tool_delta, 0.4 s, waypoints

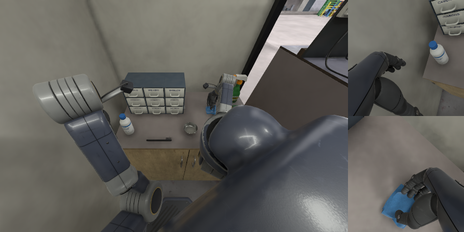R 256 567 600, -4 96 -29, -3 29 96, 34, tips 15 22 124, 21 71 126, 4 71 125, -12 71 121, -27 74 109. L -235 331 239, 0 100 0, 71 0 -71, 96, tips 15 12 123, 21 -106 124, 4 -106 125, -13 -107 122, -28 -104 102. Head -45 48. Camera 612, 0 75 67, 100 0 0

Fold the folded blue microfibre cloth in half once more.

R498477503477501516486t501513498i500490499m500496499r500492500l500491500 L500500500500500500500
